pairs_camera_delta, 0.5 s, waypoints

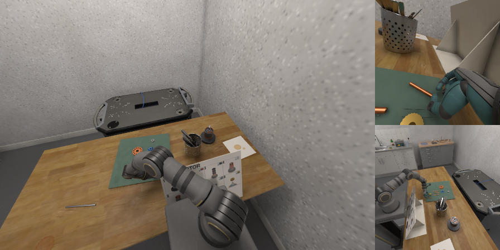R -163 312 807, 17 35 92, 96 16 -24, 5, tips 15 27 91, 15 52 91, 6 37 62. Base. Camera 818, 0 -71 -71

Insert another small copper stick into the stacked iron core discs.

position x=+0 y=+7 z=+10 rotation rx=+0.0 ry=+0.1 rz=+0.4 grip=-3 thumb thumb_x=+0 thumb_y=+3 thumb_z=+0 index index_x=+0 index_y=-3 index_z=+0 middle middle_x=+0 middle_y=+0 middle_z=-1 | base forward=+0 left=+1 turn_left=+0.0
